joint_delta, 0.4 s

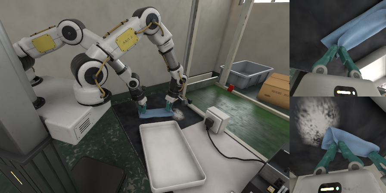R joints 38 51 -7 100 15 41 57, 339 -435 31, -9 19 -98, -92 37 16, 2. L joints -64 60 3 80 -4 26 50, 275 -302 30, 9 -22 -97, -32 -93 18, 2. Torso joints 635. Camera -322 -505 522, 81 26 -53, 31 -95 0

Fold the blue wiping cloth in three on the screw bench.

R474520487478521505569498 L502509485497521493540498
